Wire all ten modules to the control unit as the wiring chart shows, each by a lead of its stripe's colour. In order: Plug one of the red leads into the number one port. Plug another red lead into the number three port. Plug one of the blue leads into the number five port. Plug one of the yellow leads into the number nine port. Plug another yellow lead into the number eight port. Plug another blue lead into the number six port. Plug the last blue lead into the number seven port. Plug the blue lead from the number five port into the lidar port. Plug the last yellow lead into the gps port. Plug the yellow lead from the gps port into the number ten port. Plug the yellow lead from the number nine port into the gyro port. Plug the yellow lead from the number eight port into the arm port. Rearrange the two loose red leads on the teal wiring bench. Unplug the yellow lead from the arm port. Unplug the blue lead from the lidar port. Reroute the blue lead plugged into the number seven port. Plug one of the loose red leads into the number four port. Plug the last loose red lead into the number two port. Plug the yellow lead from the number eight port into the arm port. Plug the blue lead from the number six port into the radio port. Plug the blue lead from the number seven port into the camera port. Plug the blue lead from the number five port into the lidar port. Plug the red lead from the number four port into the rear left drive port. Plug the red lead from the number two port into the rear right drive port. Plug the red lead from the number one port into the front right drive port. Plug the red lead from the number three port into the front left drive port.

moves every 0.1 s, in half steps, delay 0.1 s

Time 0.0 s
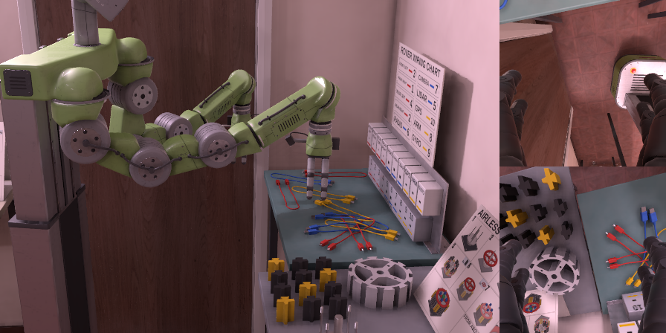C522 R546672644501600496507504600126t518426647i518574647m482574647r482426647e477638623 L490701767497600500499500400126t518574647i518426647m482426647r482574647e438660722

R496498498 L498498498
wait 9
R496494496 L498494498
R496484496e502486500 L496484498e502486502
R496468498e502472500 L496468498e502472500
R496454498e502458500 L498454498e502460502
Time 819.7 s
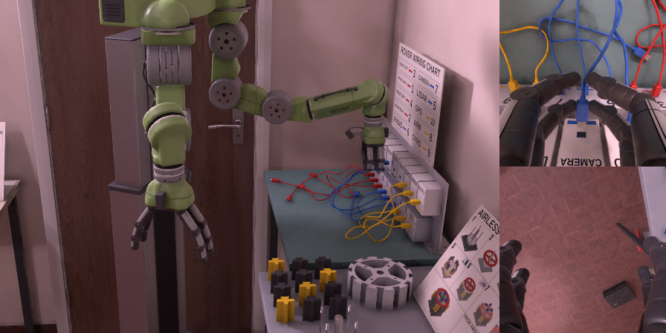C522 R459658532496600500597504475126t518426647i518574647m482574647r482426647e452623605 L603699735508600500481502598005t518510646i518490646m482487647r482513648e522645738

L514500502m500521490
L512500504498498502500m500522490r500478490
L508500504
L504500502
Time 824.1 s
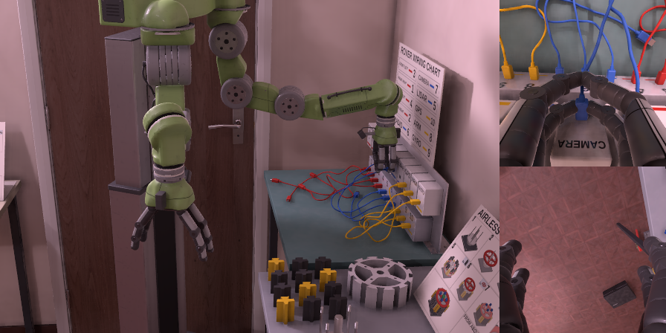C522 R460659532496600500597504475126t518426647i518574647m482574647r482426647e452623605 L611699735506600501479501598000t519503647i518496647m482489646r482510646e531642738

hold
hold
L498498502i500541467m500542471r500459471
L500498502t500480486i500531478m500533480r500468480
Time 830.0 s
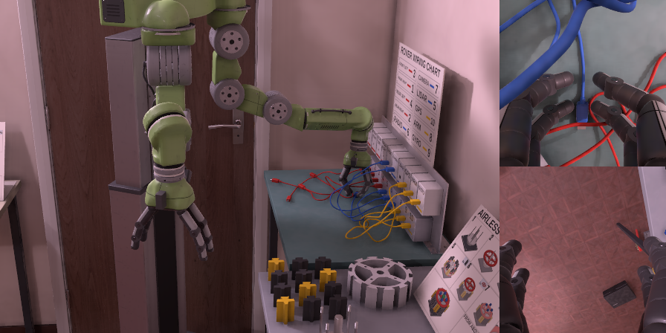C522 R459658532496600500597504475126t518426647i518574647m482574647r482426647e452623605 L589731756496599488404500527019t519518647i518482646m482482647r482518646e521649749

L498512504508504500500
L498510504506502500500
L500508502504502500500
L500504502e498510496
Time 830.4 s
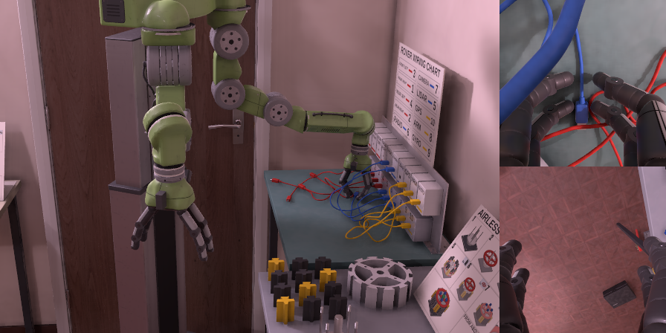C522 R459658532496600500597504475126t518426647i518574647m482574647r482426647e452623605 L589734757496600493404498529019t519518647i518482646m482482647r482518646e521650748

L498502502502500498500
hold
hold
hold
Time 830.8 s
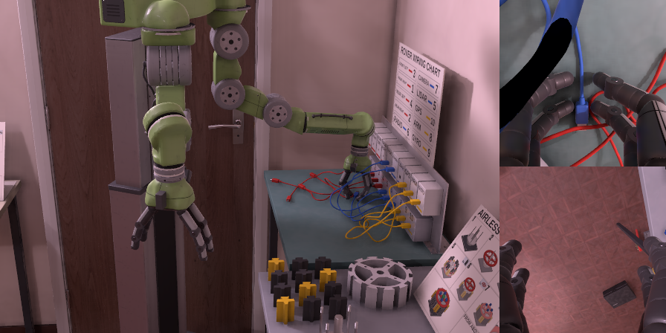C522 R459658532496600500597504475126t518426647i518574647m482574647r482426647e452623605 L589734757496600495404498529019t519518647i518482646m482482647r482518646e520651748

hold
Lt500497500i500502500m500503500r500498500
Lt500495500i500504500m500505500r500496500
Lt500495500r500496500
Lt500495500i500504500m500505500r500495500
Li500504501m500499500r500495500
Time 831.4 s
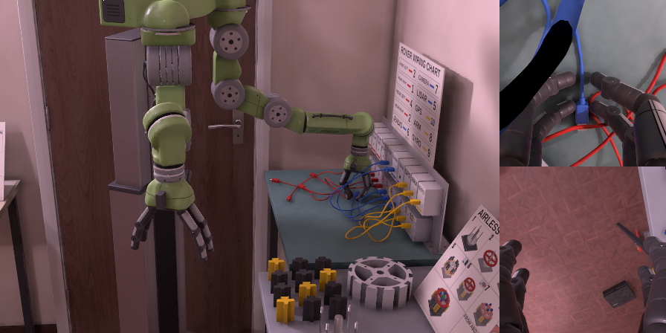C522 R459658532496600500597504475126t518426647i518574647m482574647r482426647e452623605 L589734757496600495404498529011t519513647i518486646m482485647r482516647e520651748

Lt500499499i500500501m500502499r500498499
Lt500493497i500509496m500512495r500488495
Lt500486494i500519491m500523490r500478490
Lt500481490i500527484m500532483r500469483
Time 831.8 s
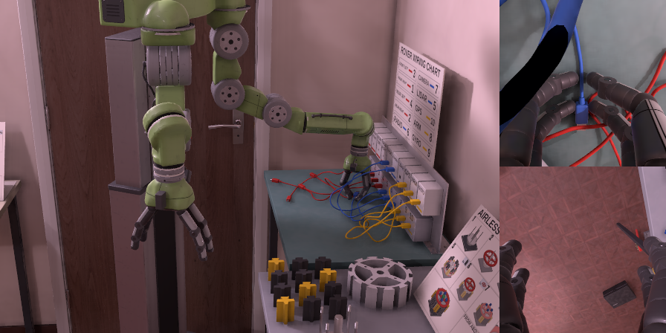C522 R459658532496600500597504475126t518426647i518574647m482574647r482426647e452623605 L589734757496600495404498529000t519507645i518491645m482486646r482514647e520651748

R498498502 Lt500483490i500525485m500533482r500466481
Lt500485492i500521488m500530484r500470484
Lt500487494i500519490m500527487r500472486
Lt500488494i500518491m500526487r500473487
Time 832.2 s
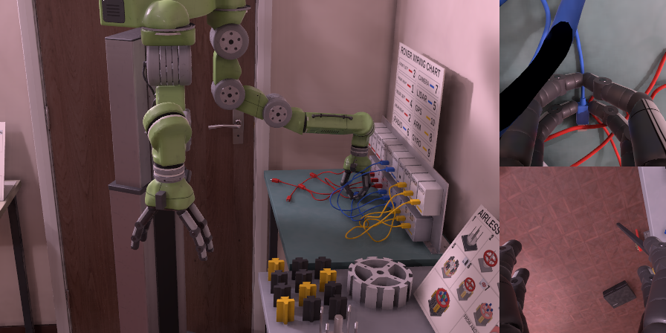C522 R459658532496600500597504475126t518426647i518574647m482574647r482426647e452623605 L589734757496600495404498529000t519504644i518494643m482488646r482514646e520651748

Lt500489495i500516492m500525489r500475488
Lt500506502i500496503m500502501r500497500
Lm500503501r500496500
Lr500495500
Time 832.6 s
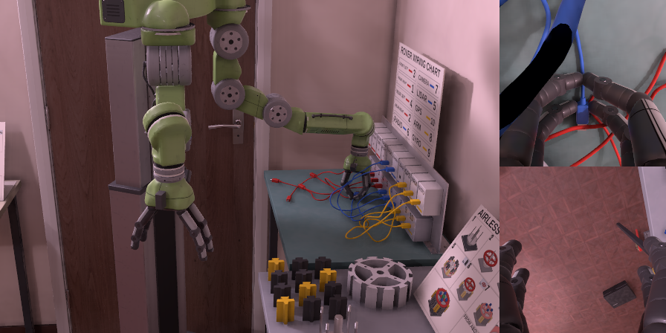C522 R459658532496600500597504475126t518426647i518574647m482574647r482426647e452623605 L589734757496600495404498529000t519507645i518493645m482487647r482514647e520651748

Lm500505499r500493499
hold
L498500500m500506498r500492498
L498496500m500507498r500491498
